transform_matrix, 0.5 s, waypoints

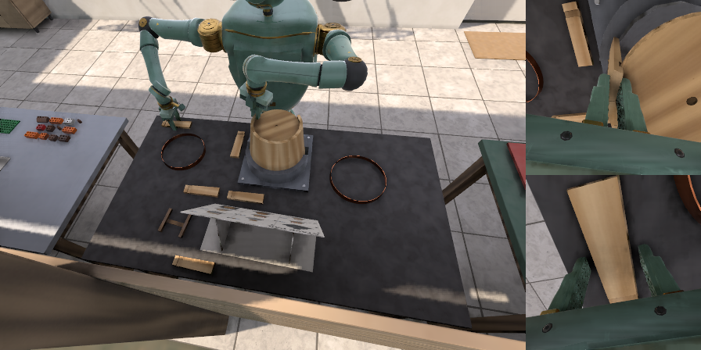R 275 -466 13, 0 0 -100, 100 4 0, 56. L 391 -10 241, -4 -11 -99, 37 92 -12, 11. Base. Camera 1078 182 943, -51 -14 -85, -17 98 -6
right matrix: -0.040 0.999 -0.001 0.275 0.999 0.040 -0.003 -0.466 -0.003 -0.001 -1.000 0.013; gripper: 0.056
left matrix: -0.927 0.373 -0.042 0.391 0.375 0.921 -0.108 -0.010 -0.002 -0.116 -0.993 0.241; gripper: 0.011
base: 0.000 0.000 0.000

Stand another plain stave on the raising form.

right matrix: -0.040 0.999 0.000 0.275 0.999 0.040 -0.003 -0.466 -0.003 0.000 -1.000 0.018; gripper: 0.029
left matrix: -0.927 0.373 -0.042 0.392 0.375 0.921 -0.108 -0.009 -0.001 -0.116 -0.993 0.245; gripper: 0.023
